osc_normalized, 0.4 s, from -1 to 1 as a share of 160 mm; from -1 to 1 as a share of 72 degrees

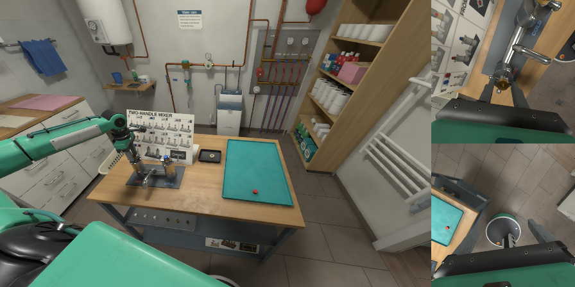R 420 -421 1142, 0 0 -100, -57 -82 0, 110. L 468 595 975, 0 0 -100, -88 -47 0, 38. Base. Camera 133 30 1489, 71 26 -65, 35 -94 0

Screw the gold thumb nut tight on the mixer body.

[0.000, 0.000, 0.000, 0.000, 0.000, 0.000, -1.00, 0.000, 0.000, 0.000, -0.001, 0.001, 0.651, 0.31, 0.000, 0.000, 0.000]
